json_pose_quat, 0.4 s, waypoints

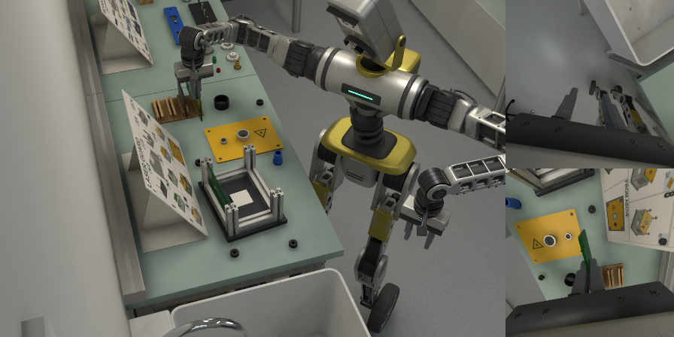R 215 -498 206, 0 0 -100, 78 -63 0, 4. L 360 300 171, 0 0 -100, -2 -100 0, 44. Base. Camera 1444 483 1475, -59 -37 -72, -53 85 0
{"right": {"position": [0.215, -0.498, 0.206], "rotation": [0.001, 0.902, 0.431, -0.002], "gripper": 0.004}, "left": {"position": [0.360, 0.300, 0.171], "rotation": [0.001, 1.000, -0.009, -0.001], "gripper": 0.044}, "base": [0.000, 0.000, 0.000]}

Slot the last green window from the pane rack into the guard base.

{"right": {"position": [0.266, -0.357, 0.225], "rotation": [-0.004, 0.896, 0.445, 0.001], "gripper": 0.000}, "left": {"position": [0.360, 0.300, 0.172]}}
